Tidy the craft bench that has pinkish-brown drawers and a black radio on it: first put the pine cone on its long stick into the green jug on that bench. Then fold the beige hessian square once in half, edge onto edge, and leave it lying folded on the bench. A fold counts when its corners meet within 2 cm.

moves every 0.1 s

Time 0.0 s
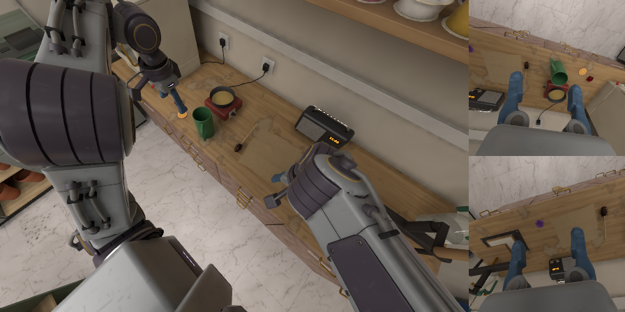C566 R535607275500600500425500567072e539537215 L454589333500600500425500567072e462531276

hold
B500500497
B501500489
B502500478
B503500467
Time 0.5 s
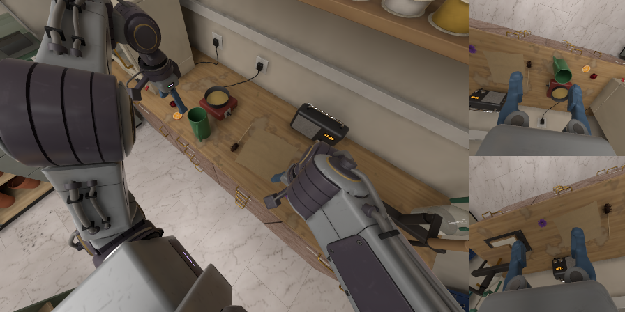C566 R536609268500600500428500570072e537539209 L458591330500600500428500570072e461533272

B503500457
B504500448
B505501440
B505501433
B505501428
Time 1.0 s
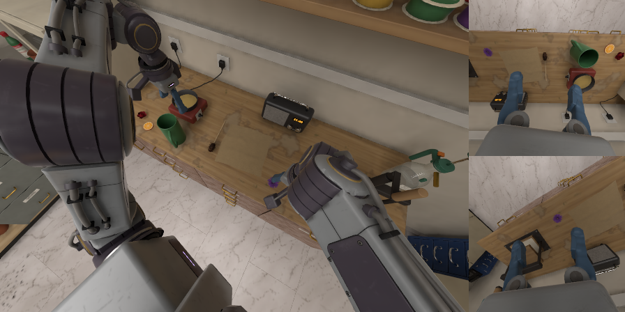C566 R542607269500600500428500569072e544537211 L463589330500600500427500569072e466531272

B506501425
B506502423
B506502422
B506502423
B506502426
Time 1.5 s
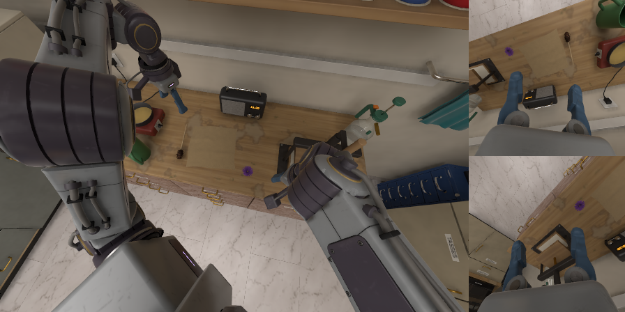C566 R535609271500600500428500569072e537539213 L456591332500600500428500569072e459533273

B505501431
B505501437
B504501445
B504502453
B503501462
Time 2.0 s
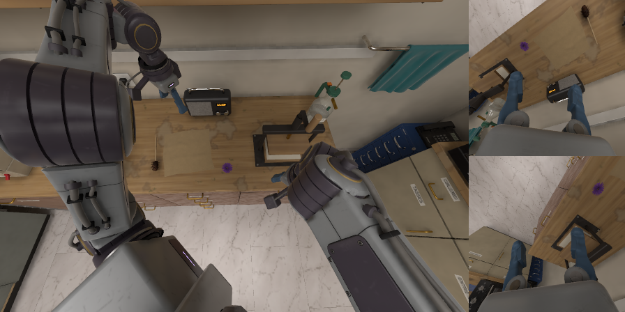C566 R537606272500600500427500568072e540535213 L458588332500600500427500568072e463530274

B502501472
B501500483
hold
hold
hold
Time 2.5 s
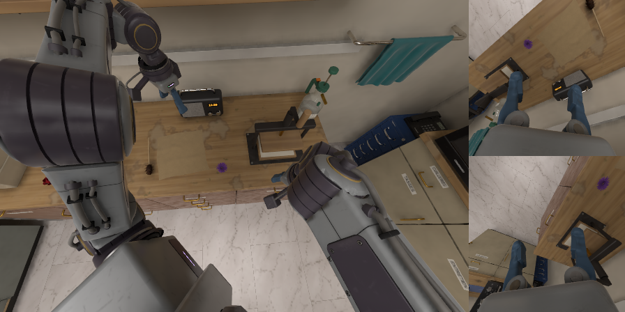C566 R536605271500600500427500569072e538535211 L457587331500600500427500569072e462529273

hold
hold
L493509498501497500500
L485520495503494499500
L475535491505490498500
L466545488507487498500
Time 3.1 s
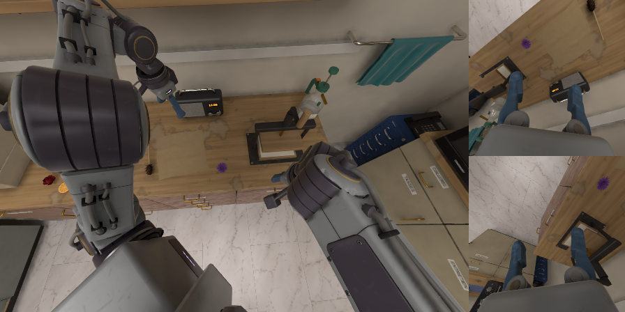C566 R536605271500600500427500569072e538535211 L453593330501600502423500564072e466531273

L460552486508484498500
L457555485509483499497
L456556485509483499500
L455556485509483499500
L455556485509482499500e487516537
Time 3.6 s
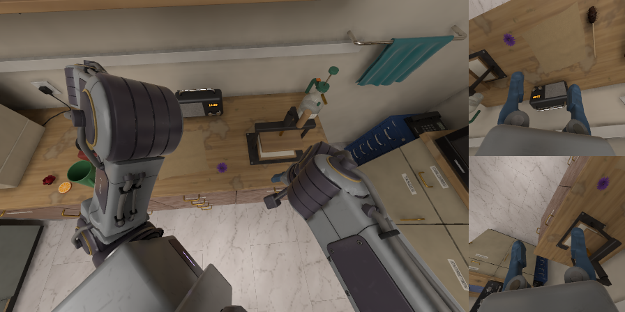C566 R536605271500600500427500569072e538535211 L436616325503599514411497545069e471536279

L455556484508482499500e478518543
L455556484508482499500e467520547
L455556484509483498500e455523550
L455557484509483498497
L455557483509482498500
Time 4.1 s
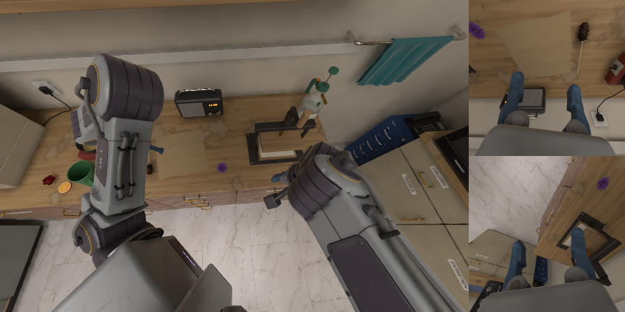C566 R536605271500600500427500569072e539535211 L417639319502596526402496522069e456545299

L455557483509482498500
L455557483509482498500
L455557483509482498500
L457555484508483498500
L463547486507485499500
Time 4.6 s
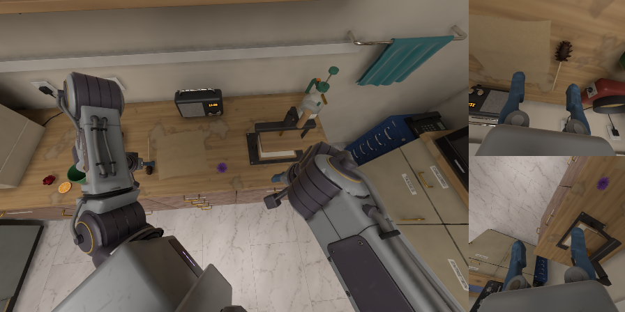C566 R536605271500600500427500569072e539535211 L399663313497593537400498497066e425563311

L471537489506488499500
L482523493504492499500
hold
hold
hold
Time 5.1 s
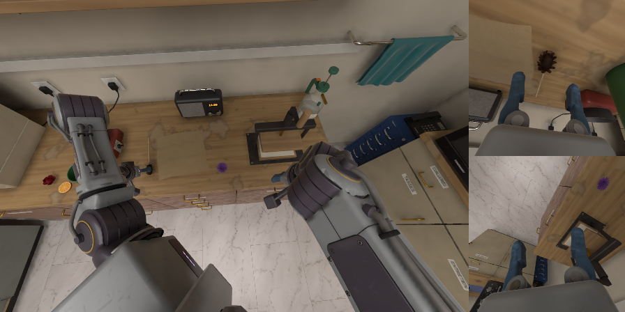C566 R536605271500600500427500569072e538535211 L391672310494591542401500486066e412572309

hold
L499514507500500500497
L499529514
L498543520
L498548522
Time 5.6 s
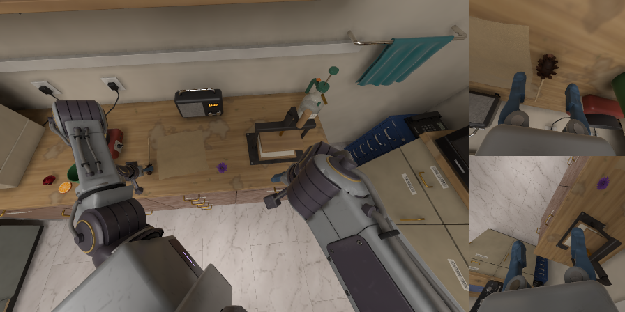C566 R536605271500600500427500569072e538535211 L391680313495591542401500486063e408576308

L497540519
L498528514500500501460
L498515508500500501460
L499507504500500500460
L500502501500500500460
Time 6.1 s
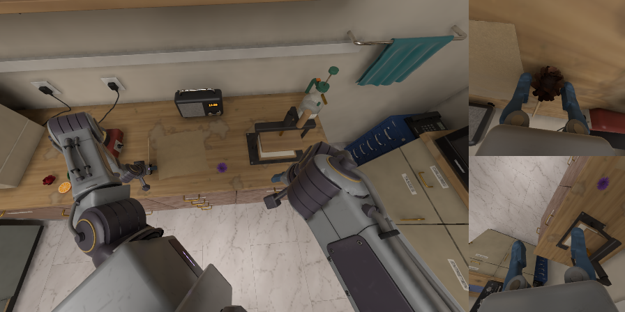C566 R536605271500600500427500569072e538535211 L390692319494591542401500486042e401583305

L500501500500500500460
L500500500500500500466
L500500500
hold
hold
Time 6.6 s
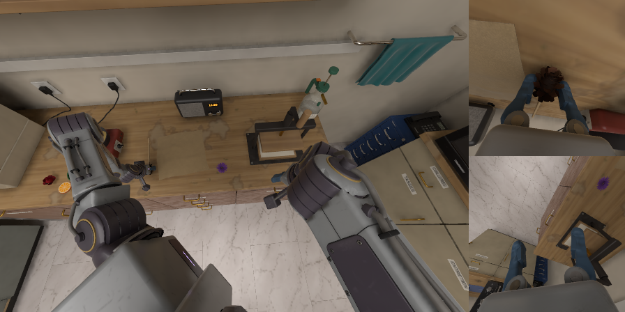C566 R536605271500600500427500569072e538535211 L390692319494591542401500486032e401583305

hold
L500490500498501500500
L498478499496502501500
L494460497492504503500
L488447496489506505500
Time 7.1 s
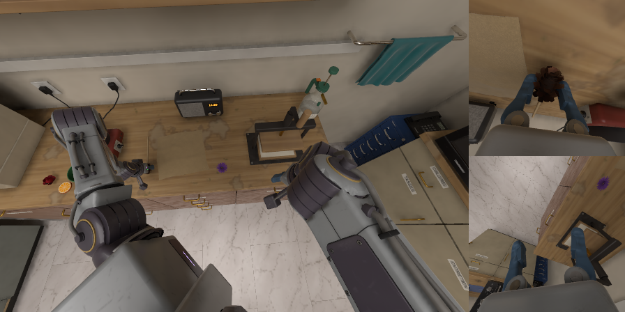C566 R536605271500600500427500569072e538535211 L390686318494592538401498488032e407578308

L483442494485509506500
L479443493482510507500
L476446491480511508500
L475447490479511508500
L474449490479512508500
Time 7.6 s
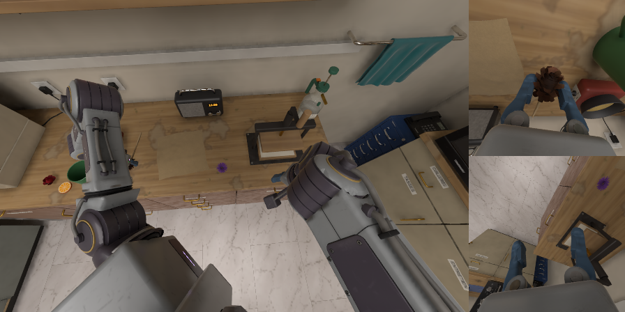C566 R536605271500600500427500569072e538535211 L381663315488598516401487504032e426565312

L473450490479512508500
L472453489479512508500
L472456489479512508500
L471459489479511509500
L471460489479511509500
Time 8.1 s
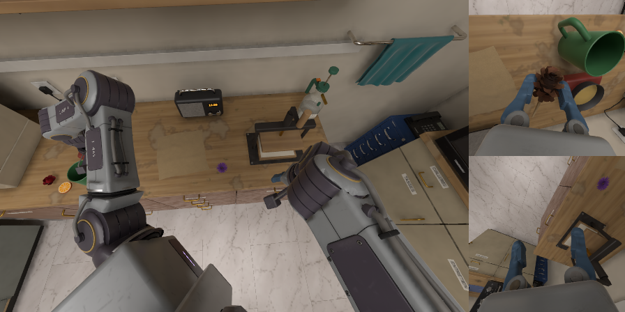C566 R536605271500600500427500569072e538535211 L370644311477597491405480526032e433561311

L470462489478511509500
L469464488478512508500
L468466488478512508500
L467467488479512508500
L467469488479512509500
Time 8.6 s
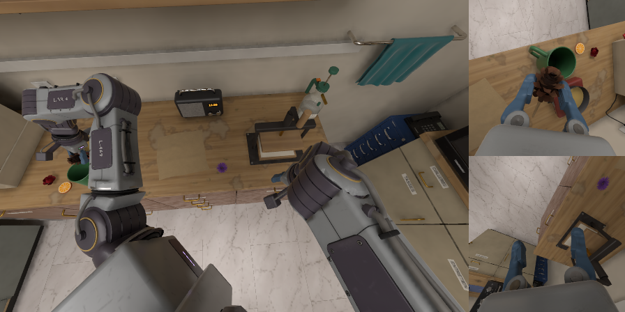C566 R536605271500600500427500569072e538535211 L357629307463587468414480547032e434564313

L467470489479512509500
L468471489479512509500
L468471489479511508500
L468471489479511508500
L467471489479511509500
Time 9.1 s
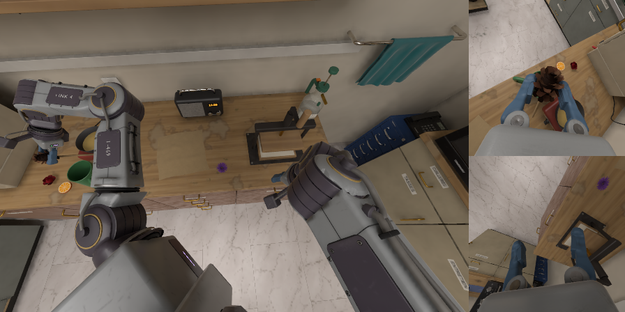C566 R536605271500600500427500569072e538535211 L344617302447570452425487565032e432572314

L467471490480512509500
L468472490480512508500
L473476492483510507500
L480481494487508506500
L488489497
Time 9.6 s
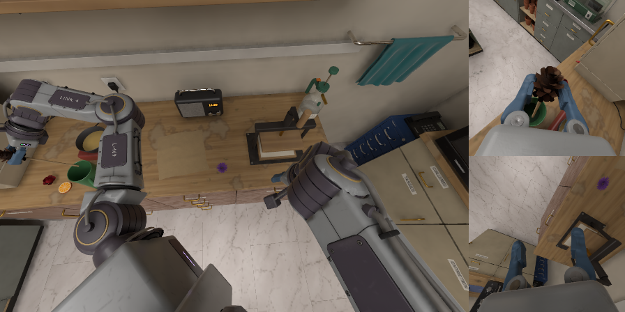C566 R536605271500600500427500569072e538535211 L332606299432550446437499578032e428580315

L494494499496502502500
L498498499
hold
hold
hold
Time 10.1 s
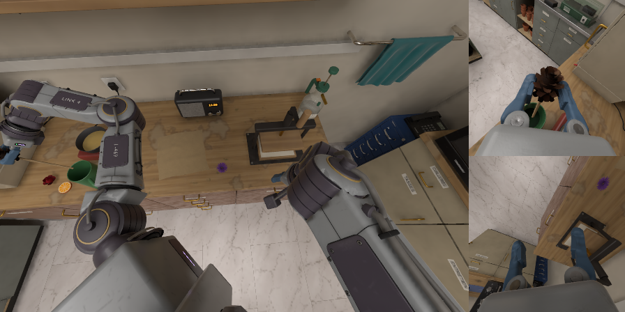C566 R536605271500600500427500569072e538535211 L330605298430547445438500579032e428582315

L500510500
L500522500
L500540500
L501554501
L503563503
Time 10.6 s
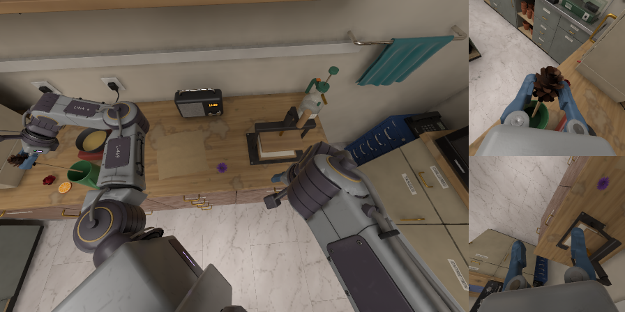C566 R536605271500600500427500569072e538535211 L330618298431546445438500578032e428586315

L506567505
L509568507
L511567507
L510556507
L508544506
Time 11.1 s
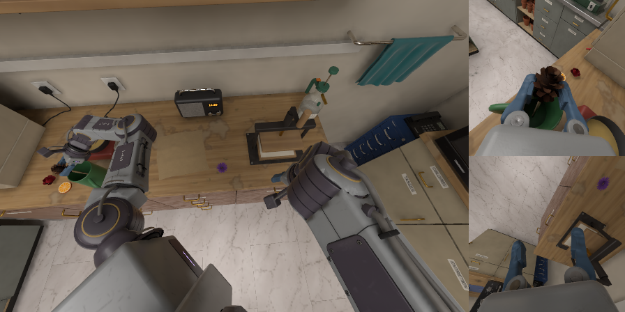C566 R536605271500600500427500569072e538535211 L333645301430546445438500578032e428598314

L505529504
L503519503501500499520
L502510502
L501505501
hold
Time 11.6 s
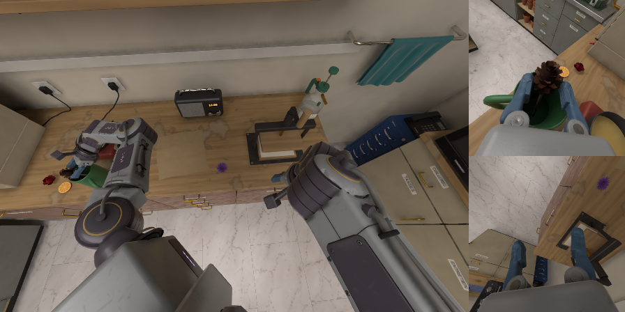C566 R536605271500600500427500569072e538535211 L335651302431547445438500579044e427601314

hold
hold
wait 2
L505492504
L512482509
L523470517501500500500
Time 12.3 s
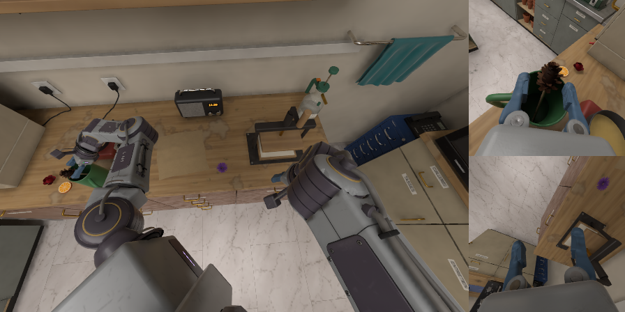C566 R536605271500600500427500569072e538535211 L336649303431547445438500579052e429599314

L534464523503498499497
L547472526507493498500
L557485527511489496494
L562501525514486495500
L564510524516484494500
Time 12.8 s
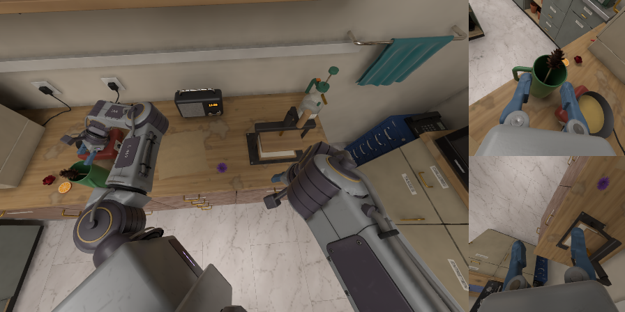C566 R536605271500600500427500569072e538535211 L355640313438556446431494572045e441586316

L564516523517483494500
L565518522517482493495
L565519523517482493500
L565519523517482493496
L565519523518483493500
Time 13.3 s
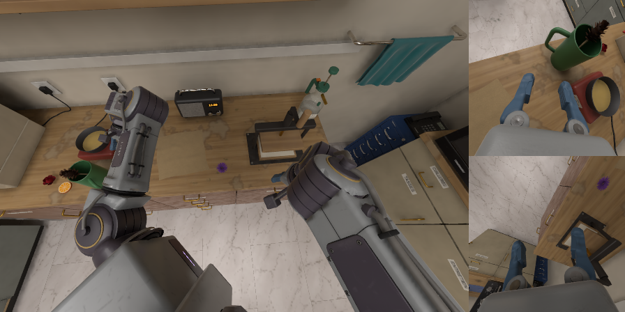C566 R536605271500600500427500569072e538535211 L382647322456574449415485551037e447573314

L565519523518483493500
L565519523518483493500
L566519524518483493495
L566519524518483493500
L566520524518483492500
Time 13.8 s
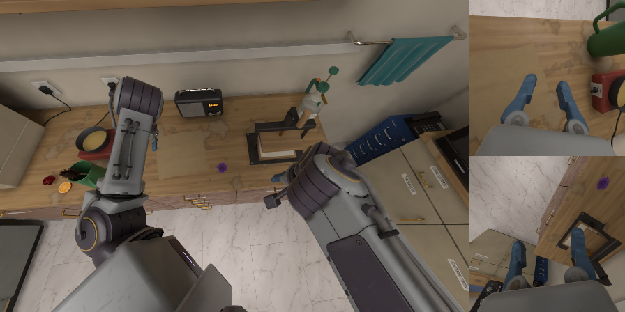C566 R536605271500600500427500569072e538535211 L408655331474588461405484526032e448564312

L565522524518483492500
L565524524518483492500
L565527524518483493500
L565529525518483493497
L564532525518483493500
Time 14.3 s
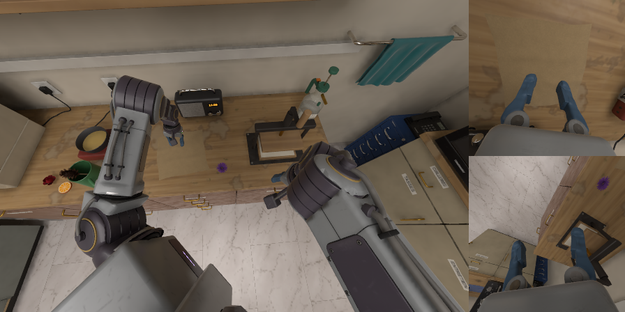C566 R536605271500600500427500569072e538535211 L435665340490598480401490499032e450564311

L562532523518483493500
L552528519515486494500
L540522514512489495500
L524514509
L512507505504497498500
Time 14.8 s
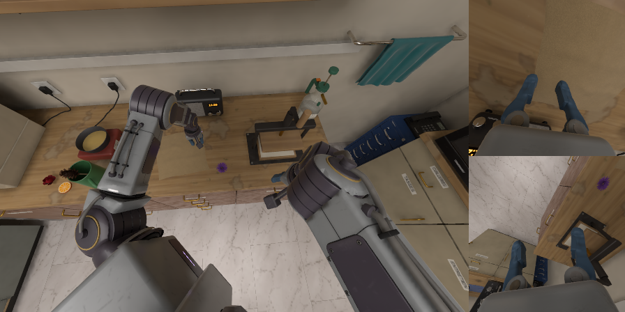C566 R536605271500600500427500569072e538535211 L453676347499600497402498481029e455570312

hold
hold
L501500500
hold
hold
hold
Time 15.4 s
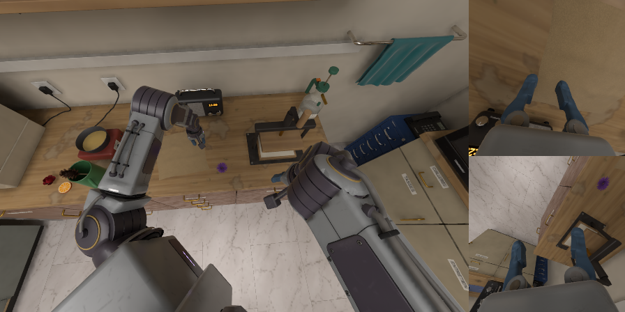C566 R536605271500600500427500569072e538535211 L455677348500600500402500479029e455571312

L497514499
L494528499
L493539498
L493542498
L495536499
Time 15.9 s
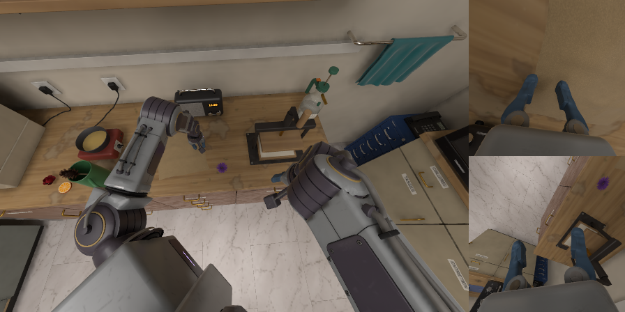C566 R536605271500600500427500569072e538535211 L453689347500600499402500479029e454580314

L497527499
L498515500
hold
L500503500
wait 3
L500502499
hold
hold
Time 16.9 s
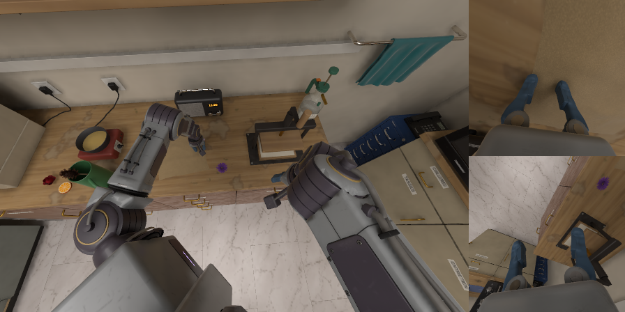C566 R536605271500600500427500569072e538535211 L453694347500600500402500479029e454586314

hold
L499502499500500500490
L498502499500500500490
L496502499
L495502498
L495502498500500500490
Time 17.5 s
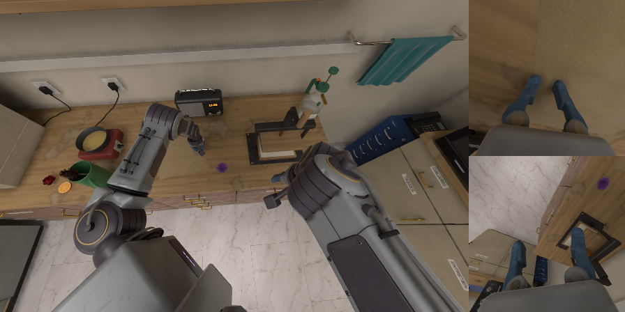C566 R536605271500600500427500569072e538535211 L452694347500600500402500479019e453586314

L495503498500500500490
L495503498
L495503498
L495502498500500500493
L496502498
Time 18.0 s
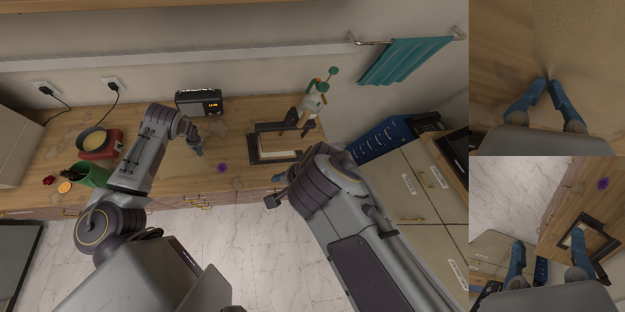C566 R536605271500600500427500569072e538535211 L450694347500600500402500479003e452586315

L496502498
L497502499500500500495
hold
hold
hold
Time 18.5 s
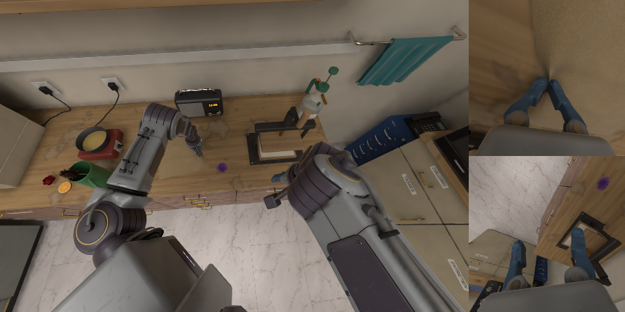C566 R536605271500600500427500569072e538535211 L449694347500600500402500479001e452586315

hold
hold
L497495498500500499500
L495486497501500497500
L490473497502500494500
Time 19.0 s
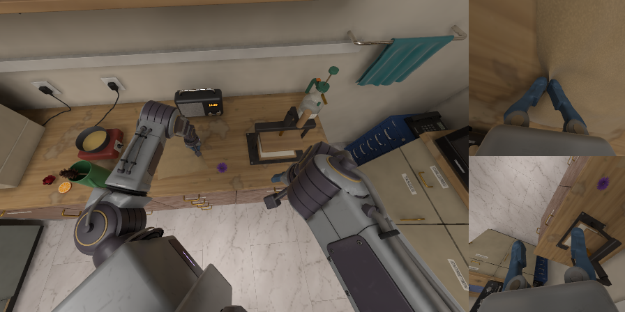C566 R536605271500600500427500569072e538535211 L448692346502600501402502479001e451585315

L484464496502500491500
L476463494502500487500
L469466492503500484500
L463473490503500482500
L459479488504500481500
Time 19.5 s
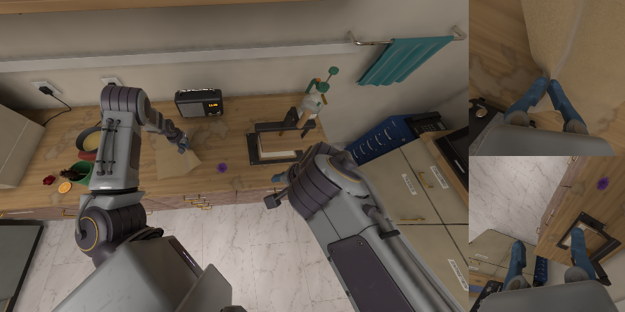C566 R536605271500600500427500569072e539535211 L439678344519598504404519480001e437571315

L456487487504500480500
L455493487504500479500
L454500487505500479500
L454506486505500478500
L455513486505500478500
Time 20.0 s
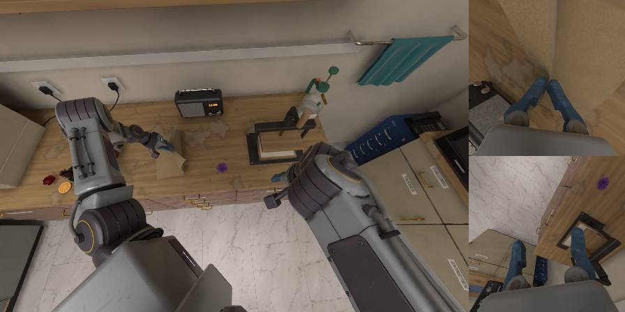C566 R536605271500600500427500569072e539535211 L419676340549587510415550482001e412575310

L457518487505500479500
L461522488505500482500
L465525491505499485500
L471527493505499487500
L478528494504499488500
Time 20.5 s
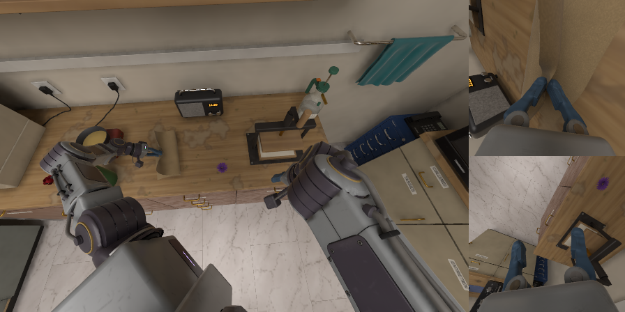C566 R536605271500600500427500569072e539535211 L404685336569571515430570486001e388597292

L486525495502499489500
L493520496501499492500
L498513497
L500507499500500498500
hold
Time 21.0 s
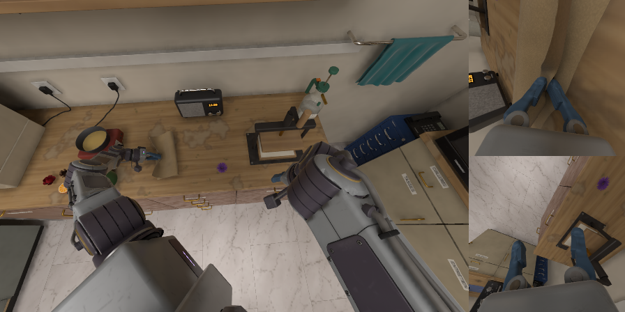C566 R536605271500600500427500569072e538535211 L401692335575564516437577486001e389612285

hold
hold
hold
hold
hold
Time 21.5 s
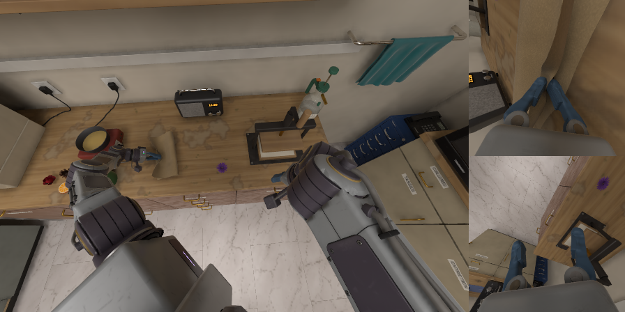C566 R536605271500600500427500569072e538535211 L401692335575564516437577486001e389613286

hold
hold
hold
hold
L500500500
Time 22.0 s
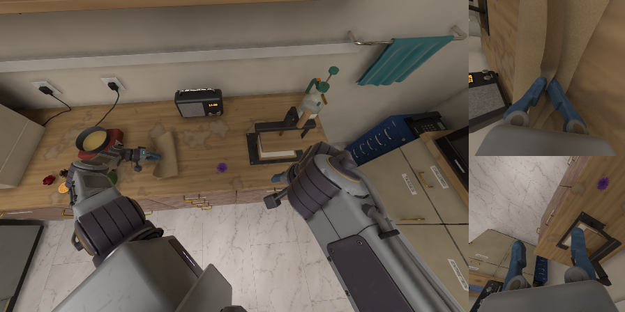C566 R536605271500600500427500569072e538535211 L401692335575564516437577486001e389613286

hold
hold
hold
hold
hold
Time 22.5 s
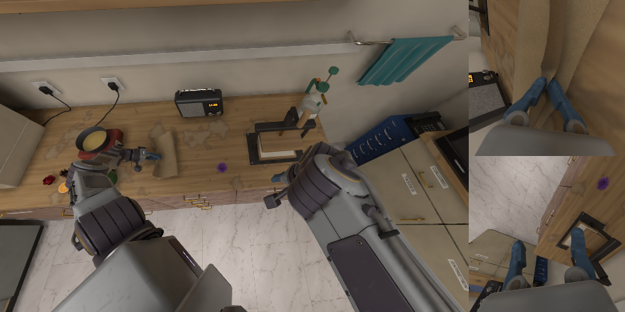C566 R536605271500600500427500569072e538535211 L401692335575564516437577486001e389613286

hold
hold
hold
hold
hold
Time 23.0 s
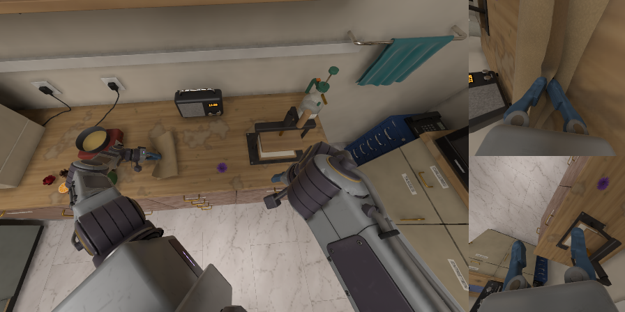C566 R536605271500600500427500569072e538535211 L401692335575564516437577486001e389613286

hold
hold
hold
hold
hold
